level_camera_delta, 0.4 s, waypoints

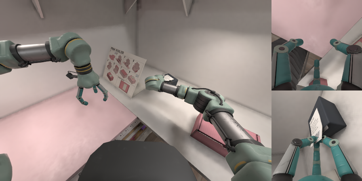R 213 432 616, 49 41 76, -42 88 -21, 0, tips 0 -9 146, 6 2 145, -5 3 147. L -206 338 327, 0 100 -2, -30 2 95, 84, tips 0 49 146, 43 -25 147, -43 -25 146. Base. Camera 518, 0 67 74, 100 0 0

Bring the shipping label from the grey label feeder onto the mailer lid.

R492393480500500500502t500512493i486493491m517491488 L500500499500500500501t500499500i500500500m500500500 B500500500
